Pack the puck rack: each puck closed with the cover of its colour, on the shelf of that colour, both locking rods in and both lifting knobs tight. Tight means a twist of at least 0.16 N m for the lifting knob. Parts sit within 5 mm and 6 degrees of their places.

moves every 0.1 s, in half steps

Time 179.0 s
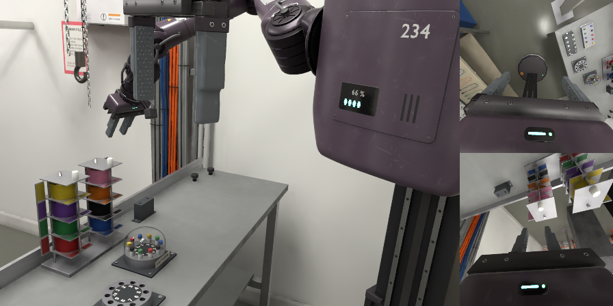C517 R426572516458584534438501421035e520476510 L488519346501600500440500580110e573434341

B469475503
B465472503
B460469504
B456465505
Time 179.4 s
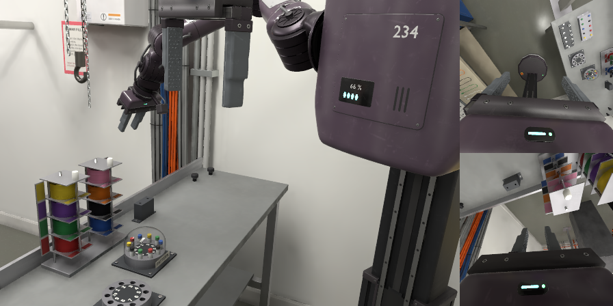C517 R430572534457584534439500421035e524476529 L494519364500600500439500579110e579434360

B453462506
B451460506
B449459506
B446457506
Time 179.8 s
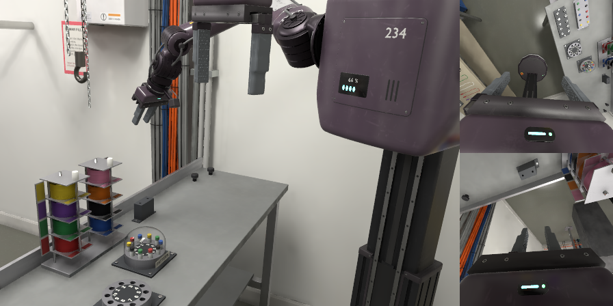C517 R434572555457584533440500420035e528476555 L501519386500600500438500578110e586434387

B445456506
B445455506
B446456506
B446457506
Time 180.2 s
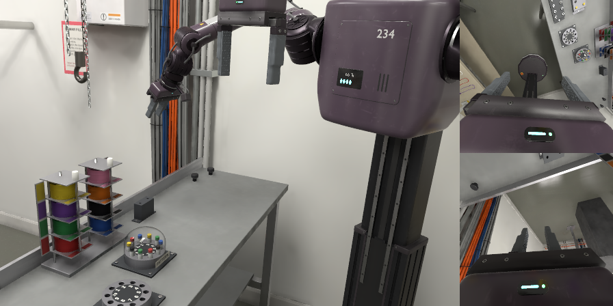C517 R439572586456584532442500419035e532476584 L510519419500600500436500577110e594434417

B447458506
B449459506
B452461505
B456464505
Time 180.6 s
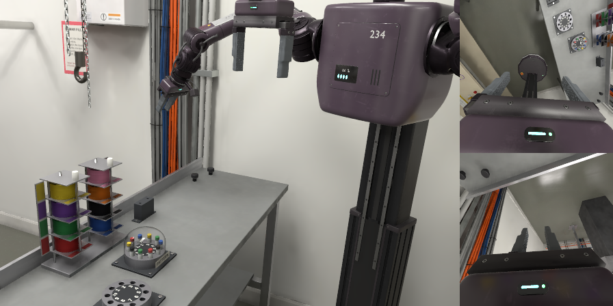C517 R443572612455584531443500418035e536476611 L516519446500600500435500576110e601434445

B459467505
B463471504
B468475503
B473478503
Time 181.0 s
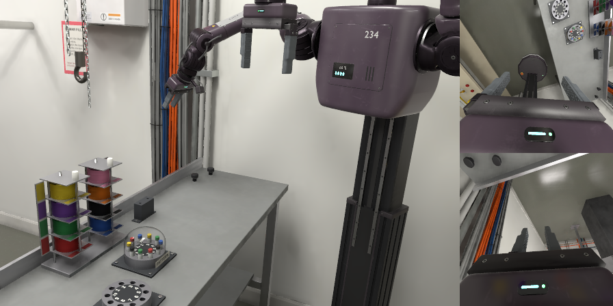C517 R445572629455584531444500417035e539476631 L521519464500600500434500575110e605434466

B478482503
B484487502
B490492501
B495496500
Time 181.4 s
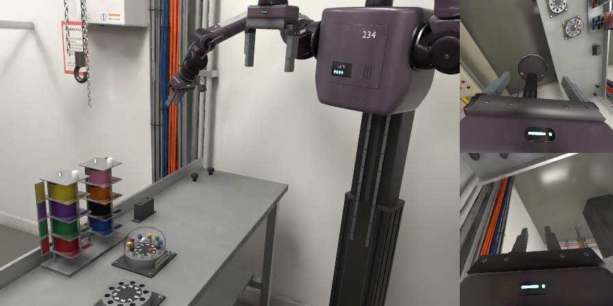C517 R447572640455584530445500417035e540476640 L523519475500600500433500574110e607434475

hold
hold
hold
hold
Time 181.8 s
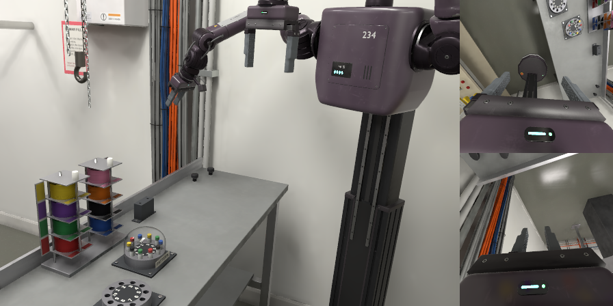C517 R447572639455584531445501417035e540476641 L523519474500600500433500574110e607434476

hold
L505498504
hold
hold
